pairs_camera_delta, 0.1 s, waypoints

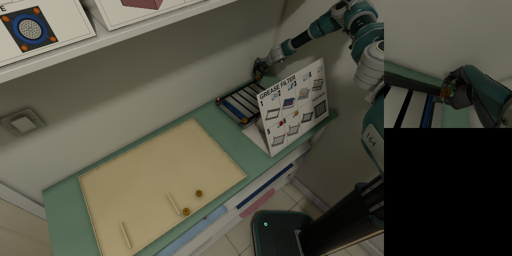R 391 -309 1198, 7 64 76, -31 -71 63, 5, tips 4 31 125, 26 58 125, 7 44 69, -10 41 62, -22 41 56. Base. Camera 1649, -7 -65 -76

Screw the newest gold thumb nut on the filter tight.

position x=+0 y=-1 z=+0 grip=-5 thumb thumb_x=+12 thumb_y=+10 thumb_z=-3 index index_x=-5 index_y=-7 index_z=-3 middle middle_x=+0 middle_y=+0 middle_z=-1 ring ring_x=+0 ring_y=+0 ring_z=+0 little little_x=+0 little_y=+0 little_z=-1 | base forward=+1 left=+0 turn_left=+0.0
